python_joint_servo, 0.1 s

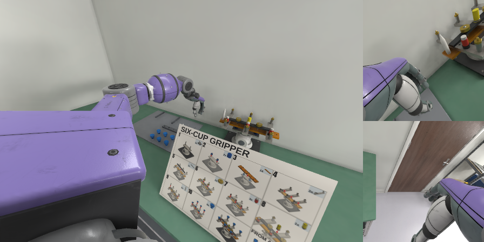R joints 45 110 21 98 103 -92 23, 380 -438 476, 0 0 -100, 98 -18 0, 96, tips 15 -12 123, 21 106 124, 4 106 125, -13 107 122. L joints 103 84 -77 72 84 -51 7, 508 611 174, 3 2 -100, -95 -30 -4, 27, tips 15 -26 124, 24 -68 125, 6 -68 125, -10 -40 66. Torso joints 431. Base. Head 63 32. Camera 127 80 516, 39 76 -52, 89 -45 0
right.servo_j([0.794, 1.919, 0.365, 1.719, 1.804, -1.598, 0.402])
right.gripper.move(0.096)
right.move_thumb(0.015, -0.012, 0.123)
right.move_index(0.021, 0.106, 0.124)
right.move_middle(0.004, 0.106, 0.125)
right.move_ring(-0.013, 0.107, 0.122)
left.servo_j([1.800, 1.474, -1.347, 1.262, 1.470, -0.888, 0.117])
left.gripper.move(0.027)
left.move_thumb(0.015, -0.026, 0.124)
left.move_index(0.024, -0.068, 0.125)
left.move_middle(0.006, -0.068, 0.125)
left.move_ring(-0.010, -0.040, 0.066)
torso.move(0.431)
base.move(0.000, 0.000, 0.000)
head.move(1.101, 0.550)

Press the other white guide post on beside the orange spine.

left.servo_j([1.723, 1.564, -1.375, 1.271, 1.605, -0.796, -0.009])
head.move(1.099, 0.550)
